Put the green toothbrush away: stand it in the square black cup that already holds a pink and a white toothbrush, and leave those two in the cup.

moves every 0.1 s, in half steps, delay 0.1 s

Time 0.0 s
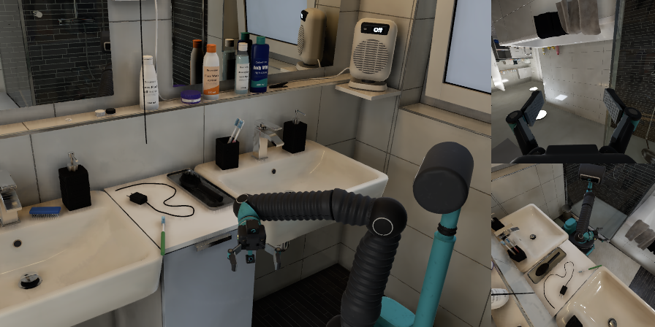C524 R512679491511517402599500512096e593652511

hold
R500494500
R500482500e500482500
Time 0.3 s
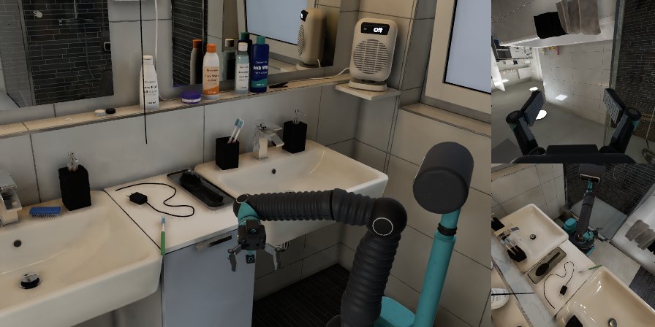C524 R512679491511517402599500512096e593652511

R500466500e500464500
R500454500e500456500
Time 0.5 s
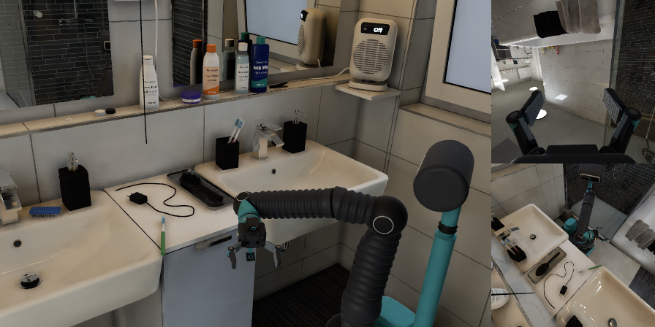C524 R512676491511517402599500512096e593650511

R500450500e502458500
R500452500e502458500
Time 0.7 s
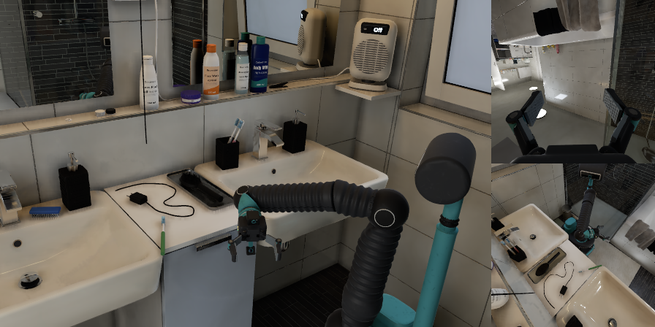C524 R512671491511517402599500512096e593646511

R500456500e500458500
R500460500e500458500
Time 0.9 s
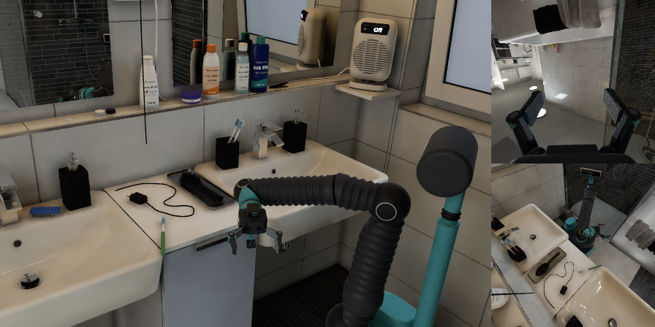C524 R512665491511517402599500512096e593641511

R500472500e498458500
hold
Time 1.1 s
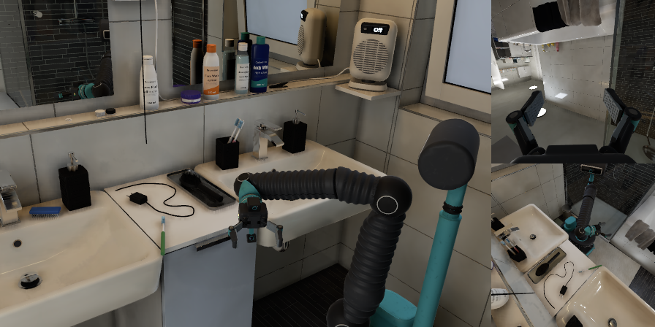C524 R512661491511517402599500512096e593636511

hold
hold
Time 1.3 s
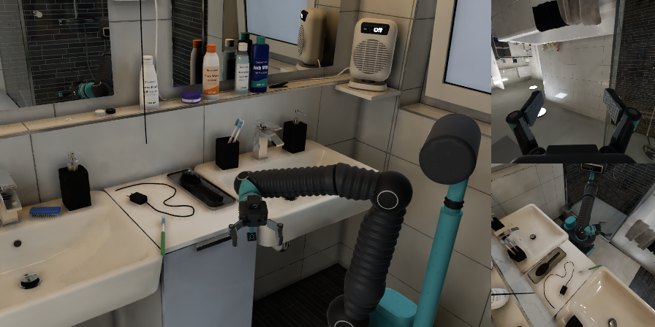C524 R512661491512517402599500512096e593633511

hold
hold
R488500510502502500500
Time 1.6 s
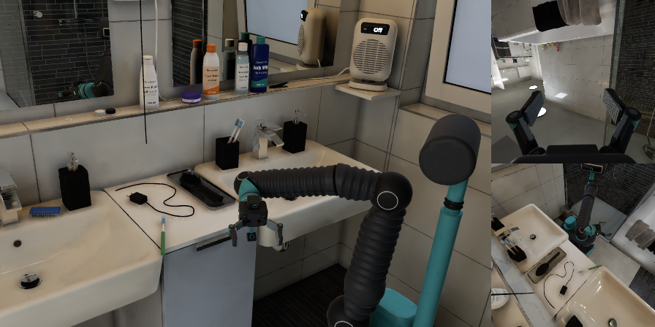C524 R512661491511517402599500512096e593633511

R472504525504504497500
R447506548510506496500
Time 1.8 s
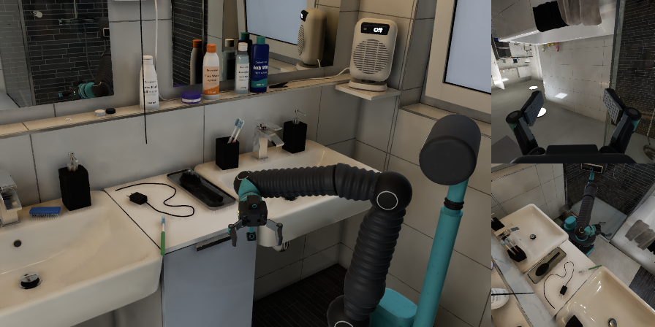C524 R511661491511518402599500511096e592633511

R428506563516508499500
R415504575520508501500
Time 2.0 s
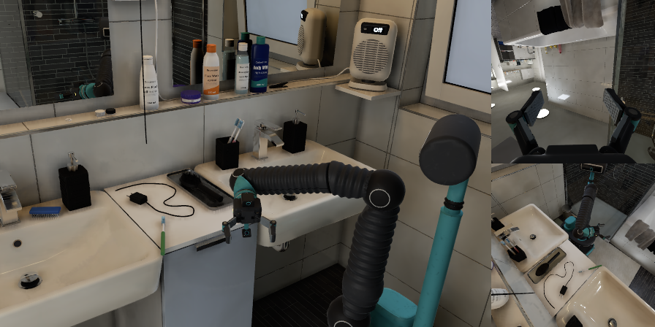C524 R506661496509521403600498509096e587633513

R414504578523506502487
R412502580527504504500
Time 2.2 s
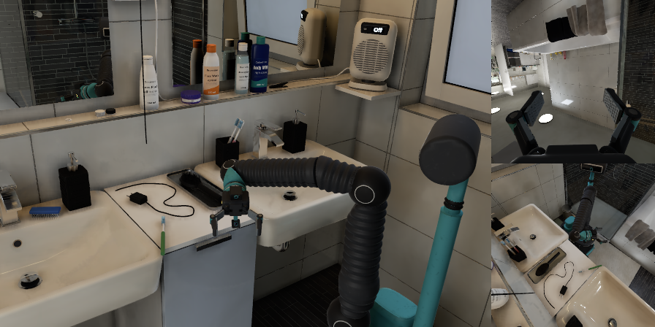C524 R497662504506528404600498506096e579633517

R412500580529504505469
R413502582531504505500
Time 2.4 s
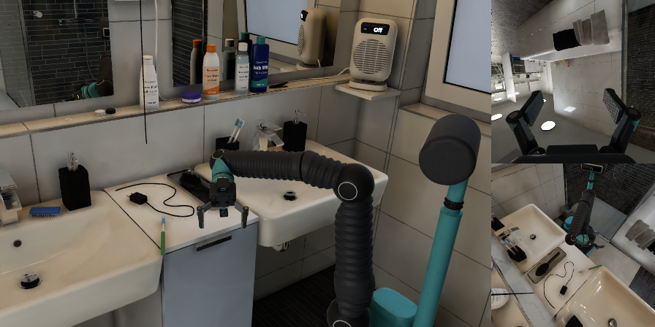C524 R487662513505537407600499505096e570634522

R412502580534504506462
R410504580536506508500
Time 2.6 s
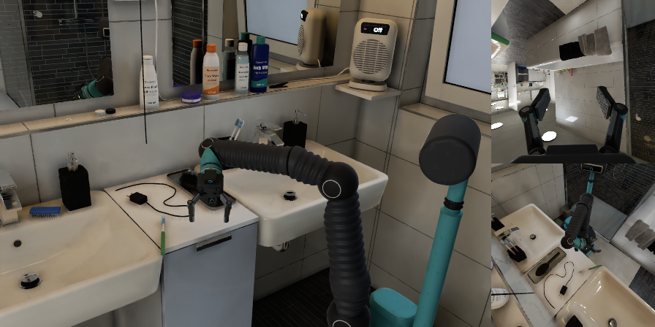C524 R478662522503548412600500504069e561635527

R410506580538506508495
R412512580538506508500
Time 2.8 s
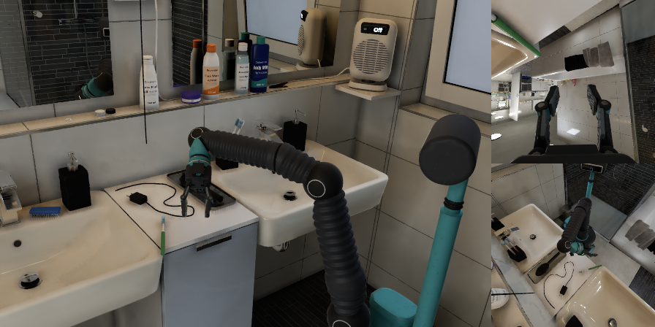C524 R468663531500559419600502502049e552638532

R413520576539506505500
R423532562536506500500
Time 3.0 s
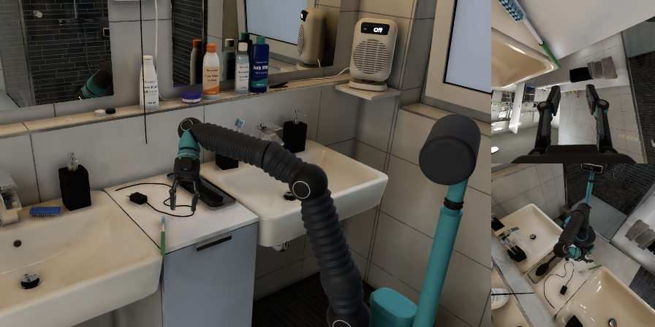C524 R459664540497570429600504501044e544642536

R436542543530504497500
R461538523519502495500
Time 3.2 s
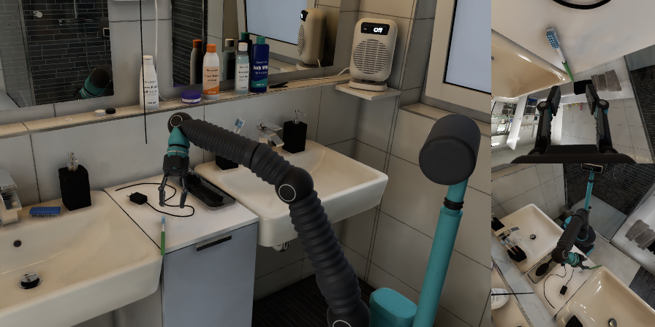C524 R450667547496579439600504499044e535647540

R485530505511500494500
R498516498505500495500
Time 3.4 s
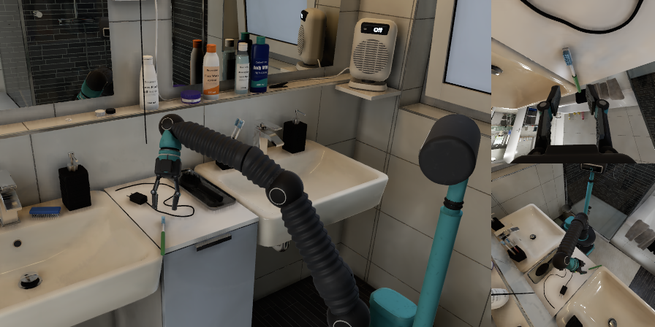C524 R446672550498584445600502499044e530650541

hold
hold
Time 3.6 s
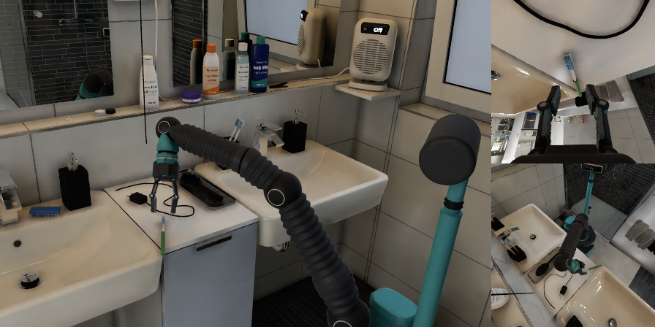C524 R445674550500585447600500499044e529650541

hold
hold
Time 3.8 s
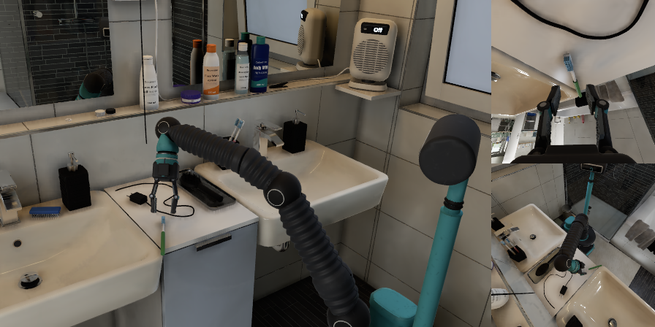C524 R445674550500585447600500499044e529650541

R499512494500494500482
R498524488500486500500
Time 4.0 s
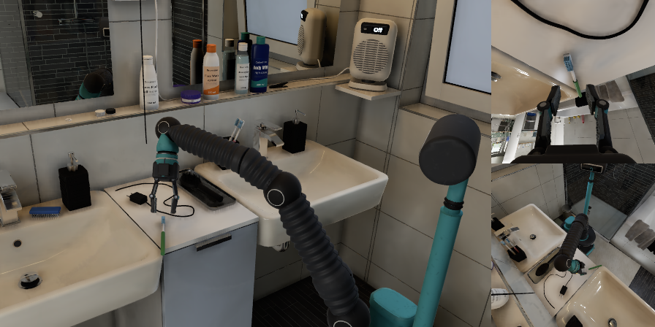C524 R445674550500585447600500499044e529650541

R500536486500480500500
R502540486500478500500
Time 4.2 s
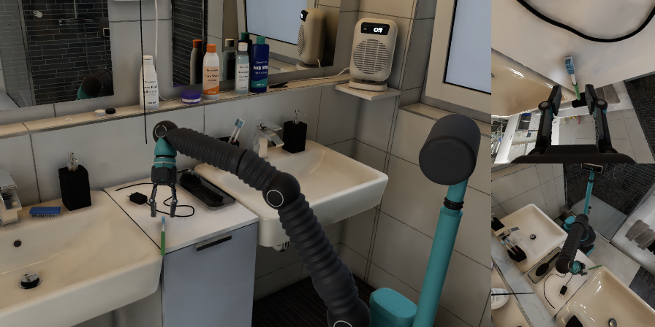C524 R445677549503585447600500506035e529651540

R502534487500484500500
R501526492
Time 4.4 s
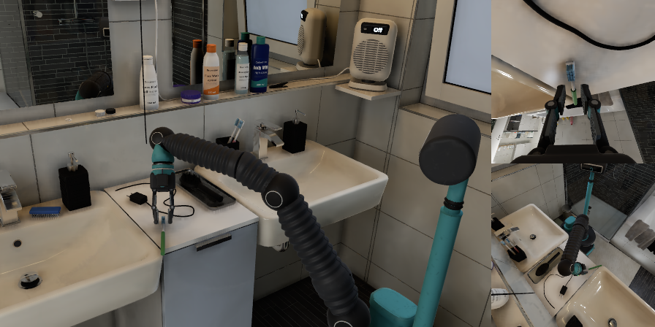C524 R445682547508585448599500514026e528651540

R501516496
R500510498
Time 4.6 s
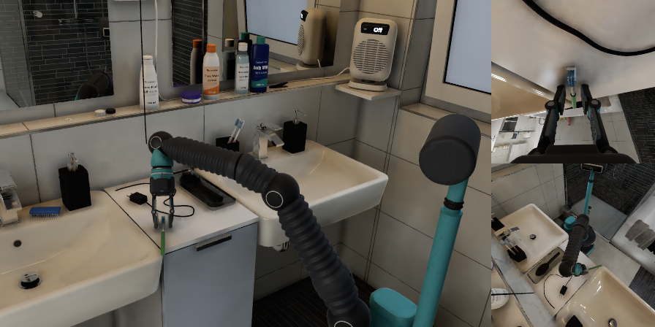C524 R445684546508585448599500515026e528651539

hold
R500508498500500500490
R500508498500500500490
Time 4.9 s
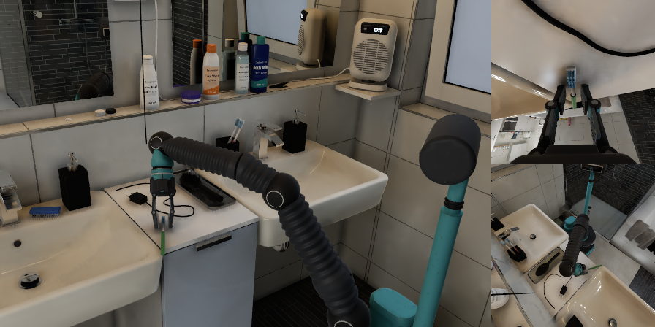C524 R445684546508585448599500515026e528650539

R500508498500500500490
hold
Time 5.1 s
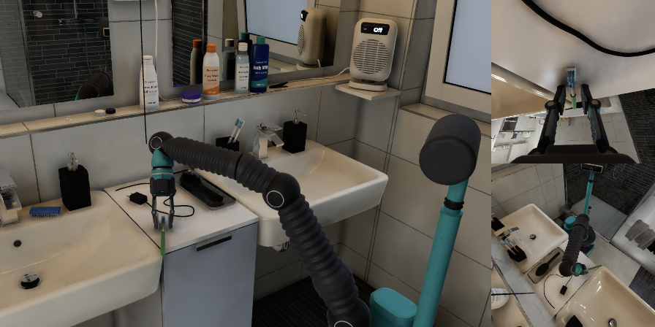C524 R445684546508585448599500515026e528650539

hold
R498508498500500500492
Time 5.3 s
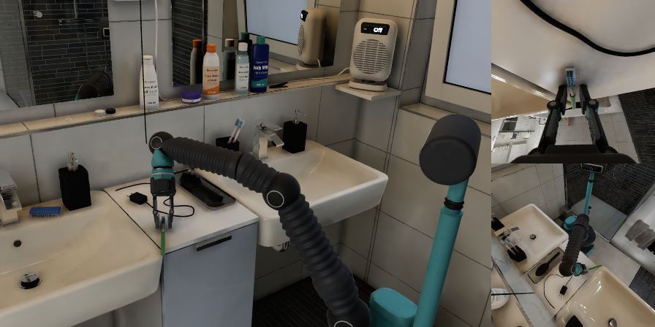C524 R446684546508585448599500515017e528650539

R498508498500500500492
R498508498500500500492
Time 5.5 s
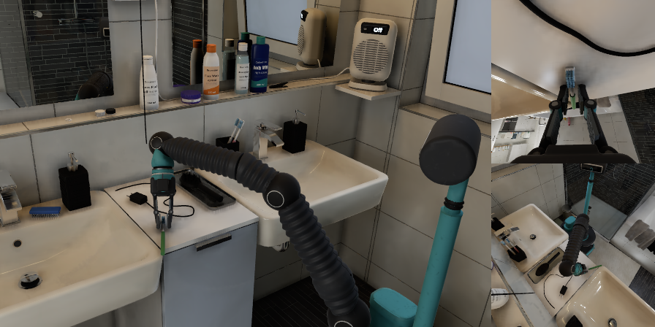C524 R446684546508585448599500515016e528650539

hold
R498508498500502500495
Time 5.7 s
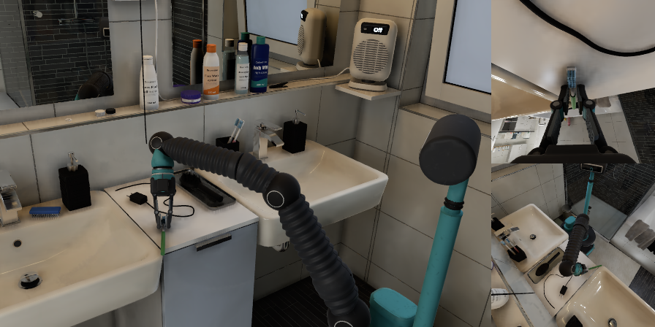C524 R446684546508585448599500515011e528650539

R498508498500500500495
R498508498500500500495
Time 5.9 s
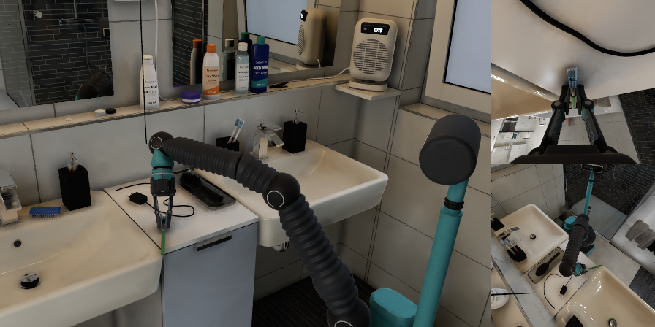C524 R446684546508585448599500515010e528650539

hold
hold
R498492498501500504500
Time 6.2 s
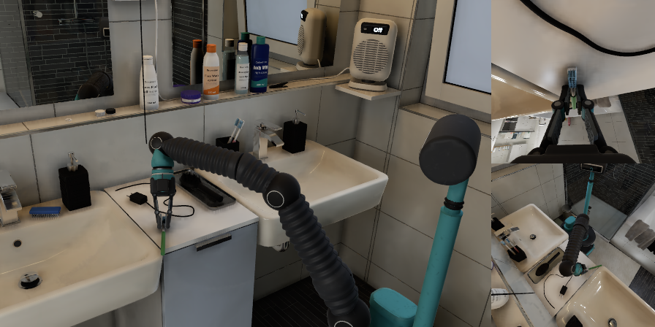C524 R446684546508585448599500515010e528650539

R498472500504500510500
R502438510511502518500
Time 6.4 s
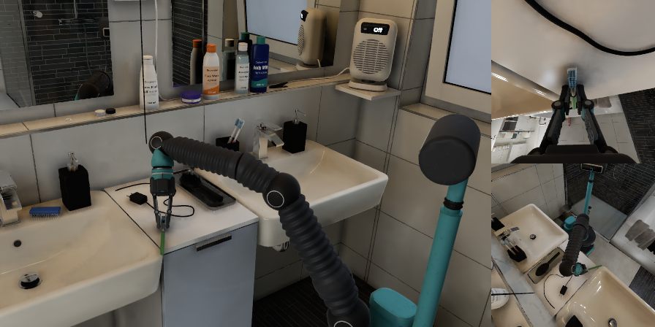C524 R445683546506585448599502515010e529650539

R504414522517502528500
R510404537524502534500
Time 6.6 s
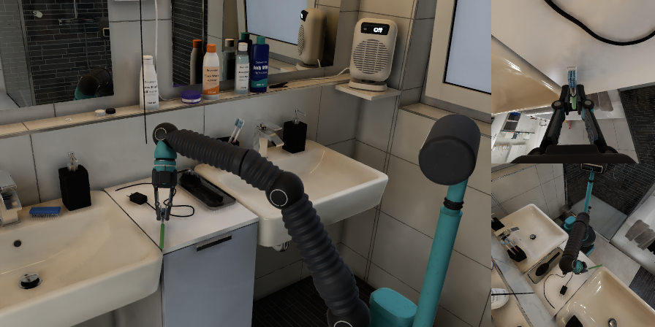C524 R445675548499588453599509515010e531649538

R514406548531502537500
R516410560537500536500
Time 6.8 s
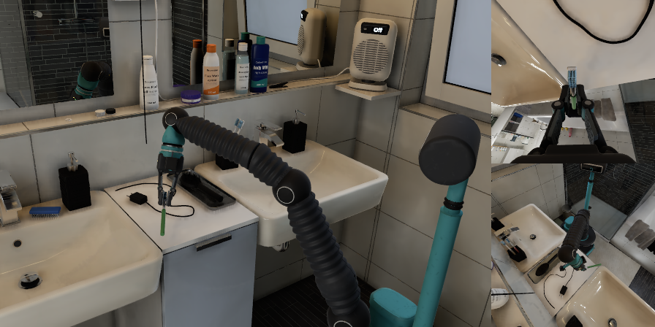C524 R447665552487591462597521516010e535646537

R518416568540500534500
R521424578544502531500
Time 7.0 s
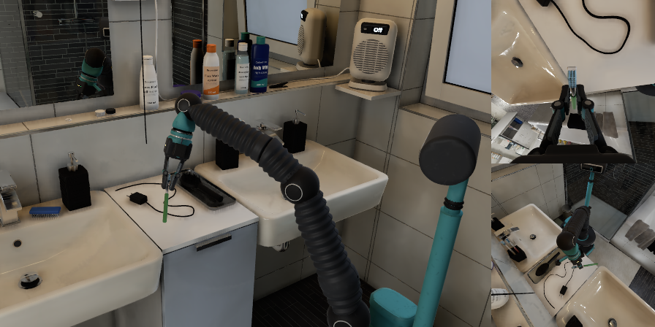C524 R448655559474593475593531519010e540643536

R524430583545502529500
R527436589548500522500
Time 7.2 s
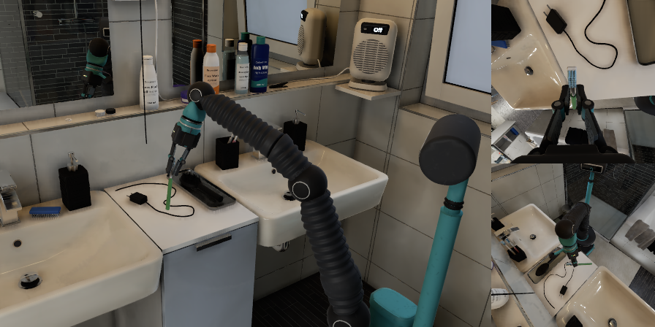C524 R451647568464593490589538524010e545641535

R528442595550500518500
R531450598553500511500
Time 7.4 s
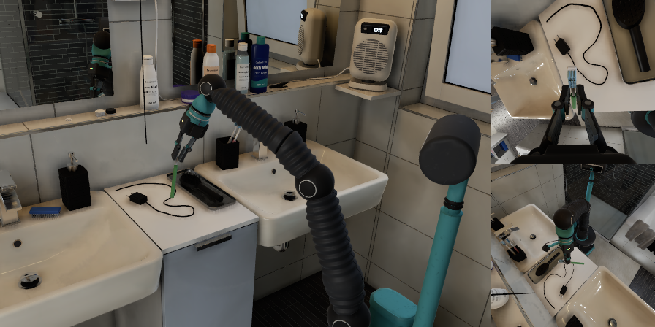C524 R454640577457590506586539532010e549639534

R531456600554500507500
R532460602555498501500
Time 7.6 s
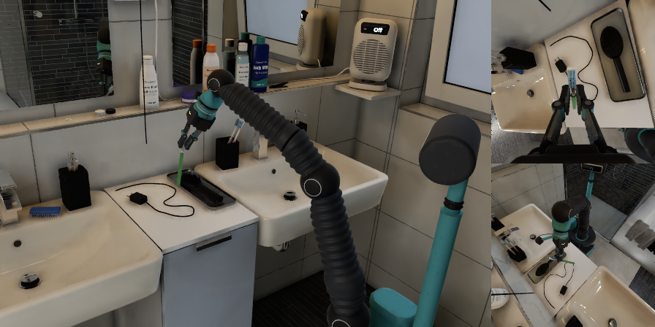C524 R458635588453586523585536539010e553638533

R534466604554498497500
R534474604555498491500
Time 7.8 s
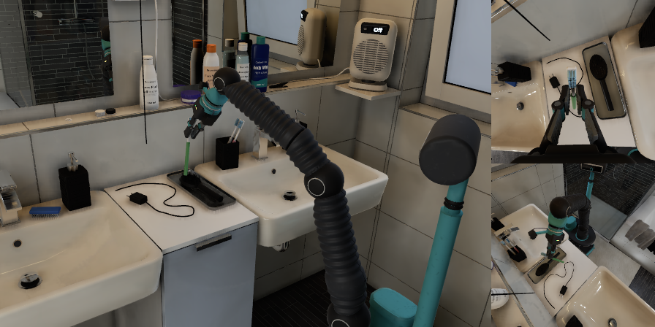C524 R461631599453579539584527547010e555638533

R536478605554496485500
R537484607551496479500
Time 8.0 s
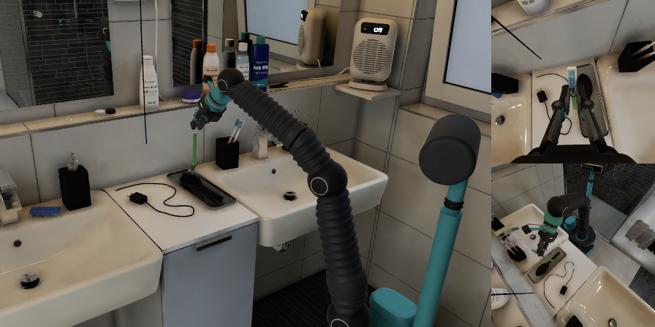C524 R465628610456572553584514552010e558637532

R537490607549498475500
R537498607546500472500
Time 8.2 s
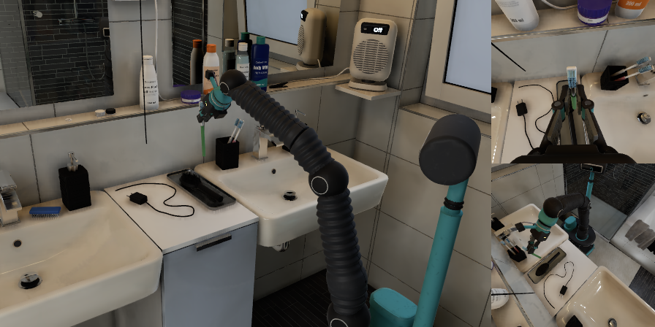C524 R469626622460565565584497554010e558637533

R536502605540500473500
R533506596529502479500
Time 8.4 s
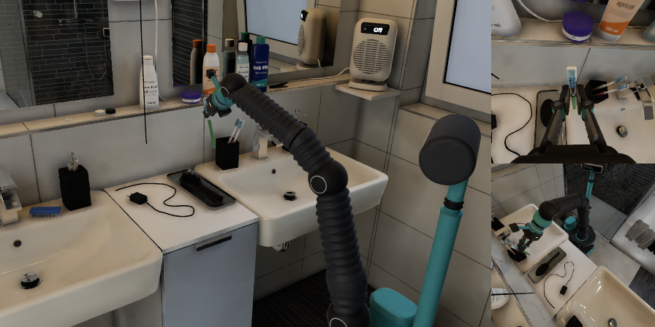C524 R473626634466557575583480553010e558637535

R528508582520506484500
R520508557510506490500
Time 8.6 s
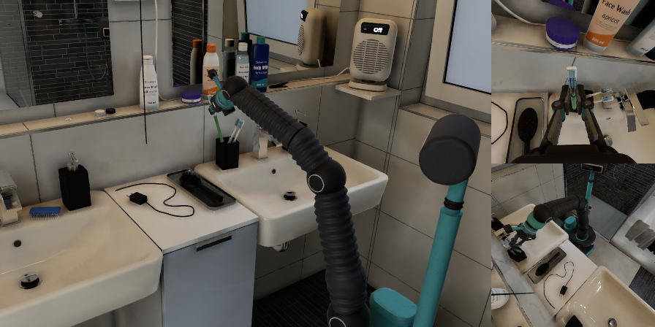C524 R477626643471553580581470550010e558638537

R510506535504504497500
R505504517502504500500
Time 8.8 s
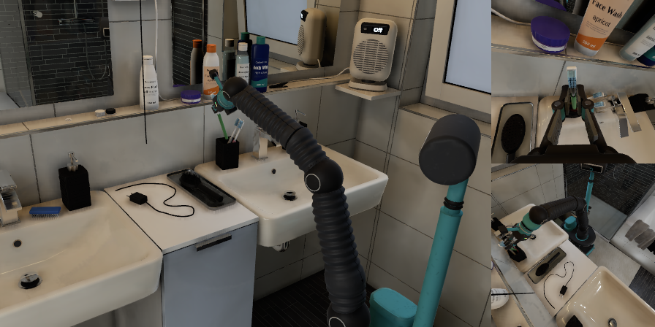C524 R478627649474551582581466547010e556639540

hold
hold
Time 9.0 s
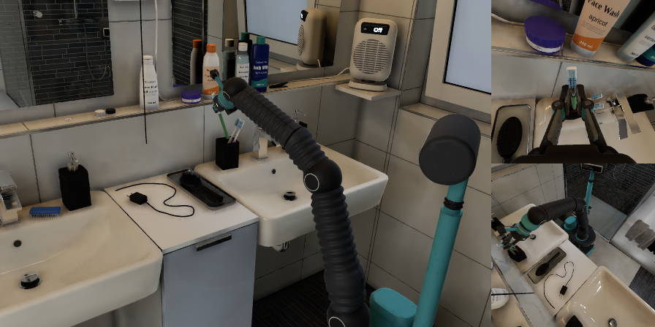C524 R479627650475550583582466546010e556639541

hold
hold
R499504504
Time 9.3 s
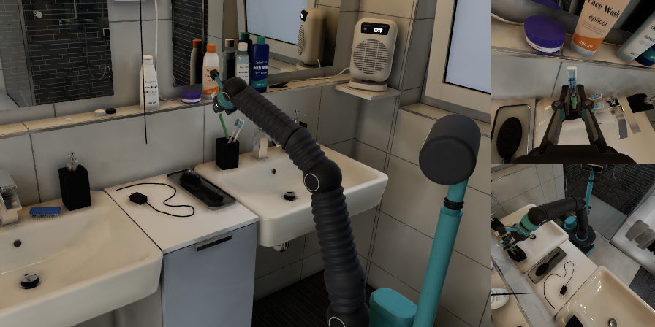C524 R479627650475550583582466546010e556639541

R500508510
R500516512500498500500
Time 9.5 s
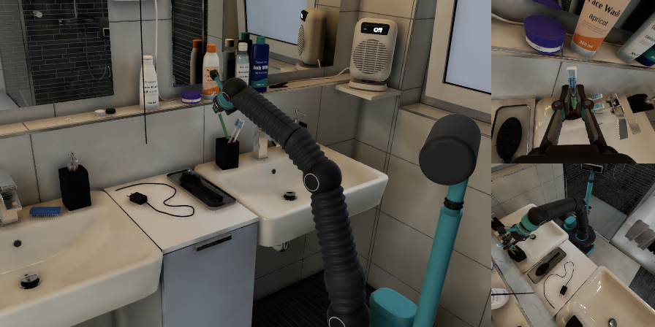C524 R479628651475550583582466546010e556639541

R502522512
R504526510500498500500
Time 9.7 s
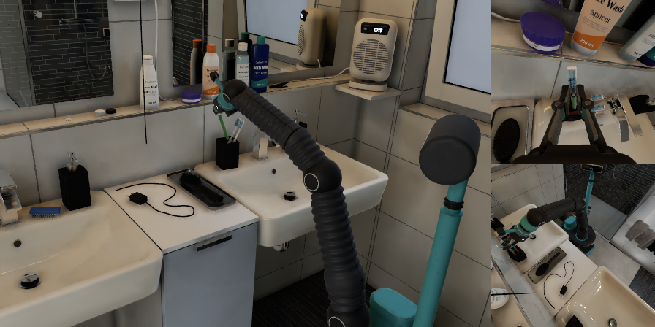C524 R479630652474550582581466547010e556639542

R503528506
R505536503
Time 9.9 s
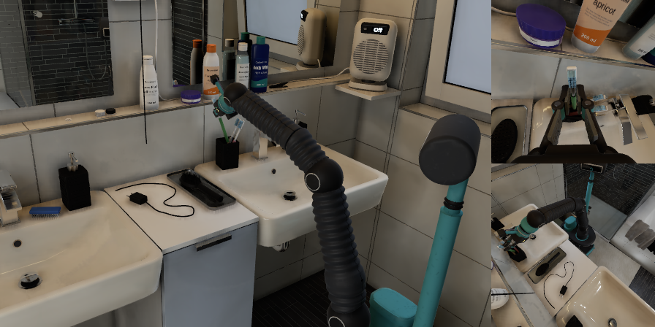C524 R479633653474550582581466547010e557639541

R507544503
R507550503
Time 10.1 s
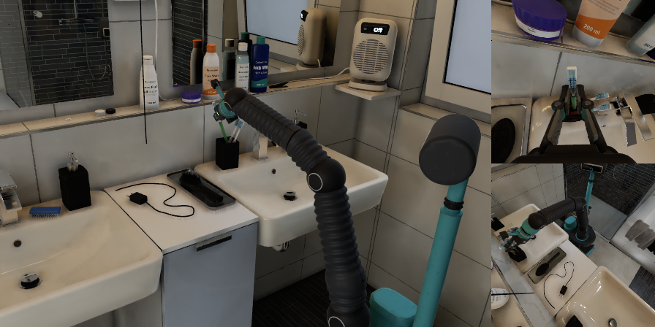C524 R480637654474550582581466547010e558638540

R507550503
R507548503
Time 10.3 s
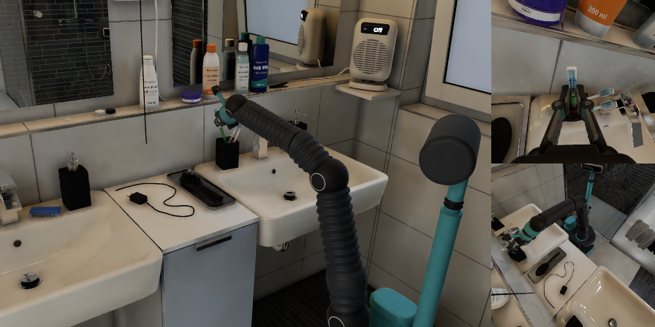C524 R480642654474550582581466547010e560638539

R507548503
R506540501
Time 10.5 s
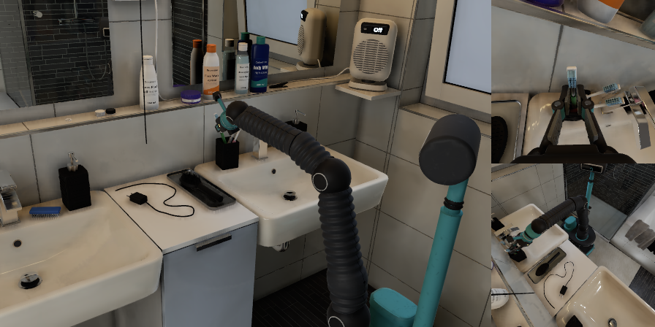C524 R481648654474550582581466547010e561637538

R504528501
R504518501
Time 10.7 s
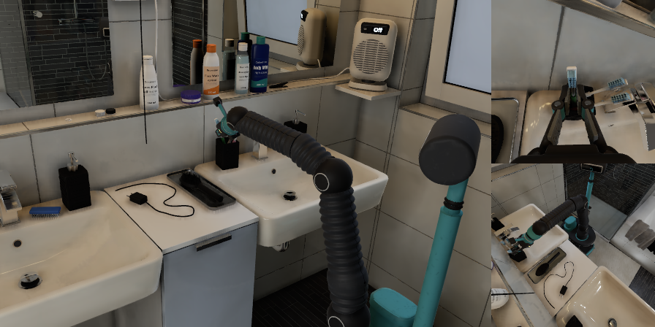C524 R482652655474550582581465547010e562637537

R502512502
hold
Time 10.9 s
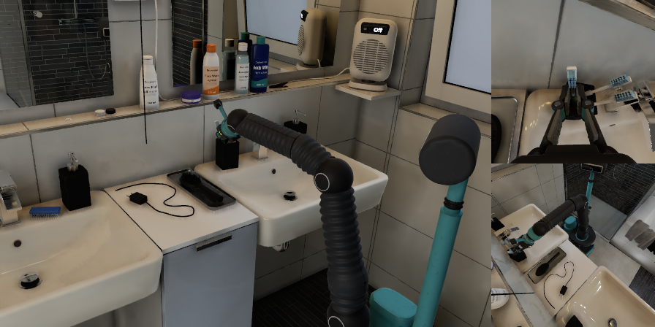C524 R482654655474550582581466547010e562637537

hold
hold
R500500500500500500524
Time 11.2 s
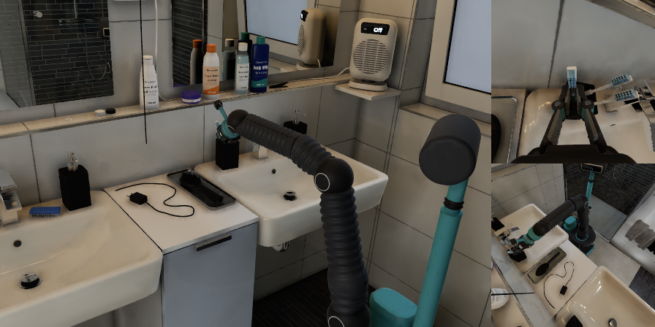C524 R482654655474550582581466547010e562637537

hold
hold
